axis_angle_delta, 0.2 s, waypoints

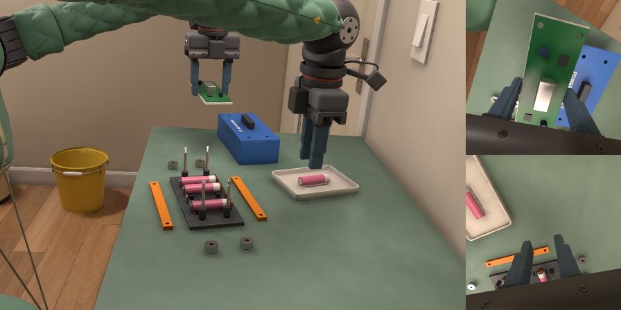R 865 -254 118, 0 0 -100, 30 -95 0, 30. L 661 56 133, 0 1 -100, 93 36 0, 57. Camera 775 -1012 416, -5 93 -38, 99 8 7

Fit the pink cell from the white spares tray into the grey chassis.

right position: 0.7 2.5 0.0; rotation: -0.01 -0.01 1.00 1.6
left position: 0.0 -0.4 0.0; rotation: -0.62 -0.24 -0.74 0.6; gripper: 5.5
